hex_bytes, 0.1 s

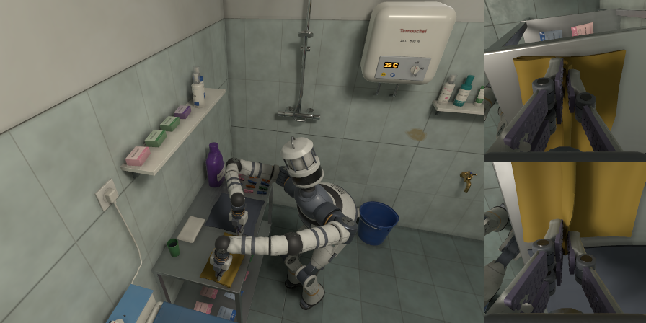R -48 1126 932, 0 100 0, -93 0 37, 4. L -138 1127 701, -16 99 6, -92 -17 37, 4. Camera 1895, -2 59 81, 100 3 0

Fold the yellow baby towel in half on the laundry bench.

8017FF8008008007FFF758017FE8008008007FFFFF
